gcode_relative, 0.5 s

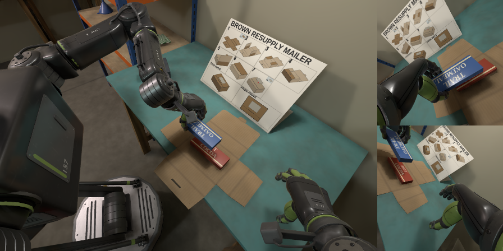R 594 -242 134, 10 15 -98, 49 85 18, 83, tips 15 -2 124, 21 96 125, 4 96 125, -13 96 122, -28 98 106. L 457 59 112, 4 -3 -100, -90 -44 -3, 47, tips 15 -11 124, 20 -74 126, 4 -73 126, -12 -72 122, -28 -71 109. Base. Camera 327 -287 591, 18 57 -80, 96 -27 3

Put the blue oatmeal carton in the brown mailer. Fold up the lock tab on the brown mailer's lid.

T1 G91 G1 X-0.1 Y-0.4 Z-0.3 A0.0 B0.0 C0.0 S83.3
T2 G91 G1 X20.4 Y-39.2 Z-26.5 A-0.2 B-0.2 C2.4 S31.9
